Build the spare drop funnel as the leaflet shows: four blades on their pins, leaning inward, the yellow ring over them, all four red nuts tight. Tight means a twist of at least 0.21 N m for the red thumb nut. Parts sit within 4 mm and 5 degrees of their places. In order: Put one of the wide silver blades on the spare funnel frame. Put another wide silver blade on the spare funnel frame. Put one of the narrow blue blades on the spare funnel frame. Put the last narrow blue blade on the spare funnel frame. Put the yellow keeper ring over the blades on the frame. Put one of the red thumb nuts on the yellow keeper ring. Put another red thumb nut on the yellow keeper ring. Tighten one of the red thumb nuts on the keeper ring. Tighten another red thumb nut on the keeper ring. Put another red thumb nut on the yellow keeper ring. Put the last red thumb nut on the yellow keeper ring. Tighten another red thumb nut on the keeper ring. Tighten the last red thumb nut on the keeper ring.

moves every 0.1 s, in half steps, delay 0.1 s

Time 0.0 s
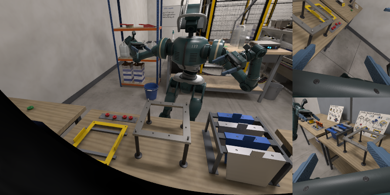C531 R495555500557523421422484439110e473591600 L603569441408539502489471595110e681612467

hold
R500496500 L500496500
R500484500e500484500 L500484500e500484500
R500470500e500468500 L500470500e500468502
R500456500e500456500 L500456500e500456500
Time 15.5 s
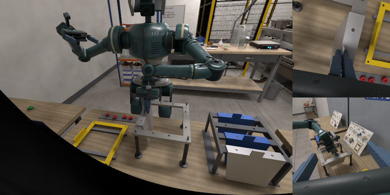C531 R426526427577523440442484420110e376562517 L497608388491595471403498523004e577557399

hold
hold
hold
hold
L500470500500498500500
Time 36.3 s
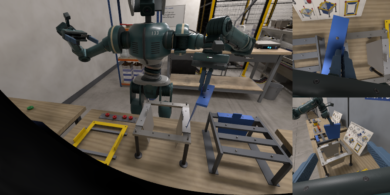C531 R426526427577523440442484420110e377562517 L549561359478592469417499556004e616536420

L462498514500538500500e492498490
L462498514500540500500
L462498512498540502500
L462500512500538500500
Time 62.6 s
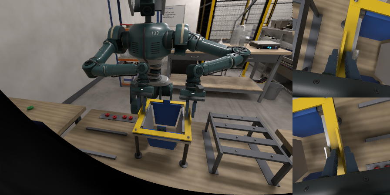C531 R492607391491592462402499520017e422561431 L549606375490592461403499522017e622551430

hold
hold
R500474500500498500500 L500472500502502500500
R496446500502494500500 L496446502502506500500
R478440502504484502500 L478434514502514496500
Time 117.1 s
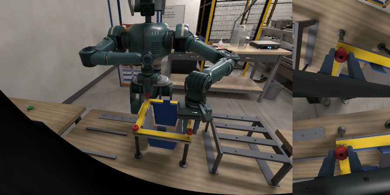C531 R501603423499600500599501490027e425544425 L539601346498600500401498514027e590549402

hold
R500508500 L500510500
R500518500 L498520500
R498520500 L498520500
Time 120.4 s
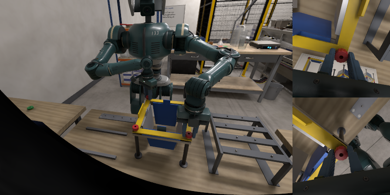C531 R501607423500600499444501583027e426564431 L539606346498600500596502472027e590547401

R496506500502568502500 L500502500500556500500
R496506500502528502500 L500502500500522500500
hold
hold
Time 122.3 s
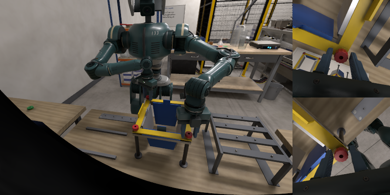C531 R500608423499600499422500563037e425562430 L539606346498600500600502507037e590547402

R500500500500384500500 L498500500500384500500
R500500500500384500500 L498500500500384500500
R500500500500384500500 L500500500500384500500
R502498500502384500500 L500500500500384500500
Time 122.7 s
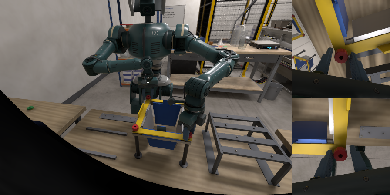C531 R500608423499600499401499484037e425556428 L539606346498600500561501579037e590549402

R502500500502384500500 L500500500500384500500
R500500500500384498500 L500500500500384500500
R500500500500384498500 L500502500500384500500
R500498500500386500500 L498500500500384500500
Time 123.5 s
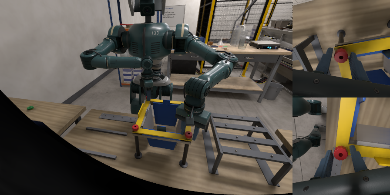C531 R500608423498600499526500403037e425547426 L539606346498600500415498553037e590551402

R502498500500384500500 L500500500500384500500
R500500500500384500500 L500502500500384500500
R500500500500384500500 L500500500500384500500
R500500500500384500500 L500498500500384500500
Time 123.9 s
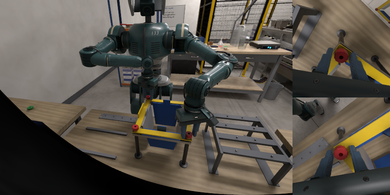C531 R500608423499600499593501464037e425543425 L539606346498600500408498462037e589552402

R500500500500384500500 L500500500500384500500
R500500500500384500500 L500502500500384500500
R500500500500384500500 L500500500500384500500
R502500500500384500500 L500500500500384500500
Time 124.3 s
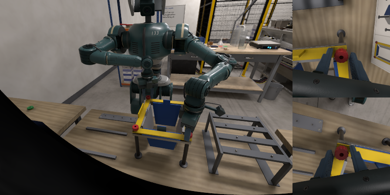C531 R500608423499600499593501536037e425540425 L539606346498600500457499410037e589554403

R500500500500384500500 L500500500502384500500
R500500500500388500500 L500500500502388500500
R500500500500422500500 L500500500500422500500
R500500500500466500500
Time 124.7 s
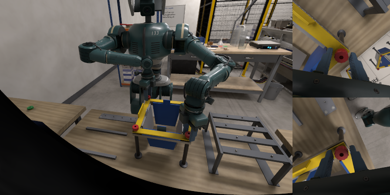C531 R500608423500600499537501593037e425538425 L539606346498600501537501407037e588556403

L500500500500494500500
R500500500500500500486 L500500500500500500486
hold
hold
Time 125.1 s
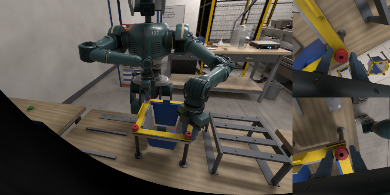C531 R500608423500600499522501597032e426538425 L539606346498600500551501414037e588556403

hold
R500500498500504500500 L498500502500504500500
R500500498500538500495 L498500502500538500495
R500500498500582500500 L500500502500582500500
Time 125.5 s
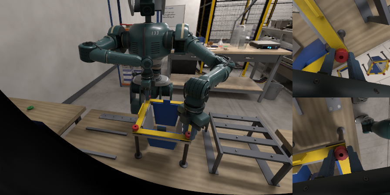C531 R500608423500600499523501597028e426538425 L539606346498600500550501413027e588556403

R500500498500610500500 L500500502500608500500
R500500498500618500500 L500500500500616500500
R500500498500618500500 L500500500500618500500
R500500498500618500500 L500500500500618500500
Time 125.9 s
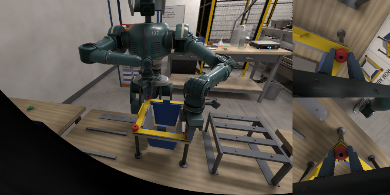C531 R500608423499600499585501552027e425540425 L539606346498600500474500403027e589554403

R500500498500616500500 L500500500500616500500
R500500498502616500500 L500500500500616500500
R500500498502616500500 L500500500500616500500
R498500498500616500500 L500500500500616500500
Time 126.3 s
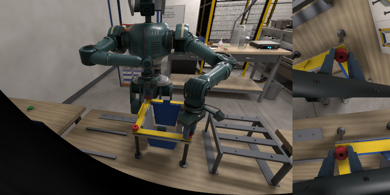C531 R500608423499600499596501471028e425543425 L539606346498600500411498455027e589553402

R498500498500616500500 L500502500498616500500
R498500498500616500500 L500502500498616500500
R498500498500616502500 L500502500500616500500
R498502498500616502500 L500502500500616500500
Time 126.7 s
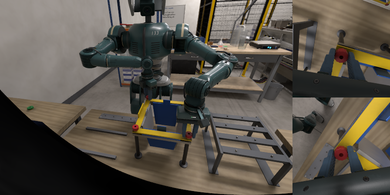C531 R501608423499600499543500410027e425547426 L539606346498600500407498536027e590551402

R498502498500616502500 L500502500500616500500
R498502498500616500500 L498502500500616500500
R498502498500616500500 L498502500500616500500
R498502498500616502500 L498502500500616500500
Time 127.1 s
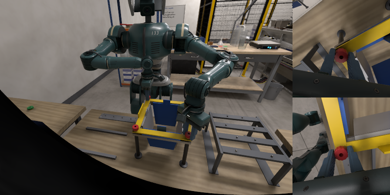C531 R501608423499600499472499404027e425549426 L539606346498600500455499589027e590550402

R498502498500618502500 L498502500500616500500
R498502498500618500500 L498502500500616500500
R498502498500616500500 L498502500498616500500
R496502498500616500500 L498502500498616500500
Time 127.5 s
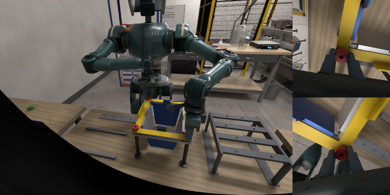C531 R501608423499600500410499457027e425554427 L539606346498600500536501593027e590549402

R496502498500616500500 L500502502500618500500
R496504498500616500500 L500502502500618500500
R496504498500616500500e502534512 L500502502500616500500
R496504498500616502500 L500502502500616500500
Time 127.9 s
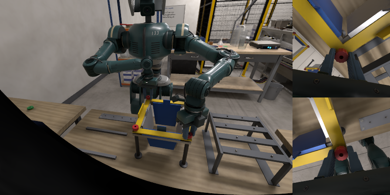C531 R501608423500600500408500538027e425559429 L539606345498600500594502535027e590548402

R496504498500616502500 L500502502500616500500
R494504498500614502500 L500502502500612500500
R494504498500580502500 L500502502500578500500
L500502502500534500500
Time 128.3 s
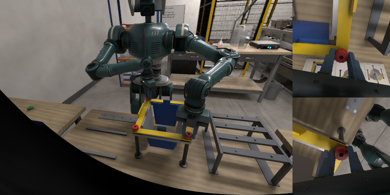C531 R501607423500600499473501596027e426567432 L539606346498600500586502448027e590547401

R494504498500508502500
hold
hold
R500500500500500500500 L500500500500500500500
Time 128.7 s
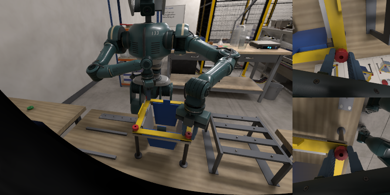C531 R501607423500600499481501598027e426567432 L539606346498600500581502442027e590547401

hold
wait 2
R500500500500500500510 L498500500500500500510
hold
hold
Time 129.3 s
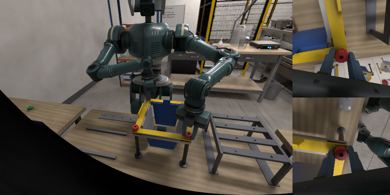C531 R501607423500600499482501598034e426567432 L539606346497600500581502441033e590547401

hold
R500500500500498500500 L502500500500498500500
R498502500500468502500 L502500500500470500500
R496502500500424502500 L502500500500426500500
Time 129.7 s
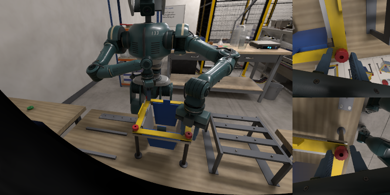C531 R501607423500600499479501598037e426567432 L539606346498600500582502443037e590547401

R496502500500396500500 L500500500502394500500
R498500500500386498500 L500502500502384500500
R500500500500384500500 L500502500500384500500
R502500500500384500500 L500500500500384500500
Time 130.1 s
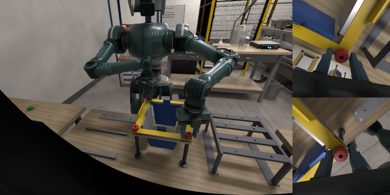C531 R500608423500600499418500558037e425562430 L539606346498600500599502514037e590548401

R502500500500384500500 L500500500500384500500
R500500500502384500500 L500500500500384500500
R500498498500384500500 L500500500500384500500
R500498500500384500500 L500500500500384500500
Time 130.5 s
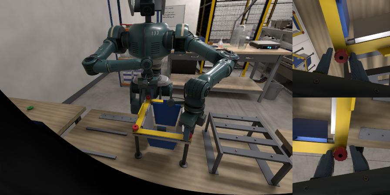C531 R500608423499600500402499478037e425556428 L539606346498600500556501583037e590549402

R502500500500384500500 L500500500500386500500
R500500500502386500500 L500500502500386500500
R500500500502386498500 L498500500500384500500
R500500500500384498500 L500500500500384500500
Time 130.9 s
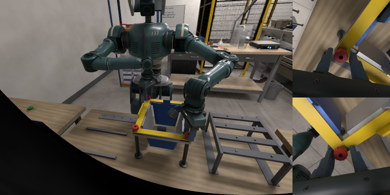C531 R500608423498600500450499413037e425551427 L539606346498600500476500597037e590550402

R500500500500384500500 L500500500500384500500
R500498500500384500500 L500500500500384500500
R502500500500384500500 L500500500500384500500
R500500500500384498500 L500500500500384500500e500500500
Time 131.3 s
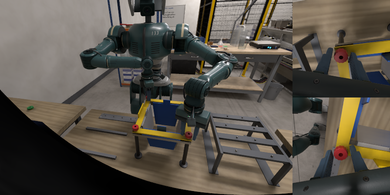C531 R500608423498600499532500405037e425547426 L539606346498600500412499547037e589552402

R500500500500384500500 L500500500500384500500
R500498500500384500500 L500500500500384500500
R502500500500384500500 L498500500500384500500
R502500500500384500500 L500500500500384500500
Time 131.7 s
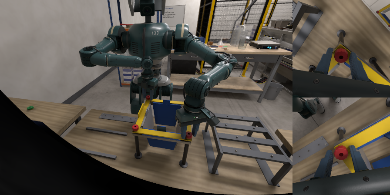C531 R500608423499600499592501460037e425543425 L539606346498600500406498466037e589553402

R500500500500384500500 L500500500500384500500
R500500500500384500500 L500500500500384500500
R500500500500384500500 L500500500500384500500
R500498500500384500500 L500500500500384500500
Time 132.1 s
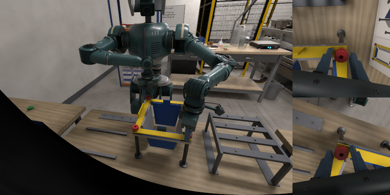C531 R500608423499600499586501551037e426540425 L539606346498600500472500404037e589555403

R500500500500384500500 L500500500500384500500
R500500500500384500500 L500500500500386500500
R500500500500414500500 L500500500500414500500
R500500500500458500500 L498502502500458500500
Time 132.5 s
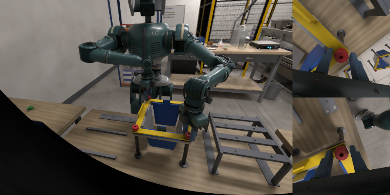C531 R500608423499600499532501595037e426538425 L539606346498600500542501409037e588557403

R500500500
R500500500500500500485 L500500500500500500485
hold
hold
